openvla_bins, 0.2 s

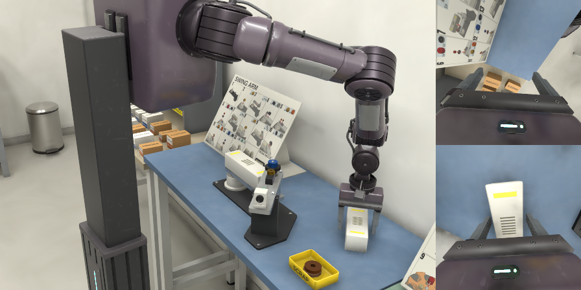R 383 226 1321, 1 92 40, -96 -10 25, 78. L -92 -155 1763, 0 92 40, -65 30 -69, 110. Base. Camera 772, -1 -92 -40

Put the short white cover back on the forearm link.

128 128 128 128 128 128 87 128 128 128 128 128 128 255 128 128 128
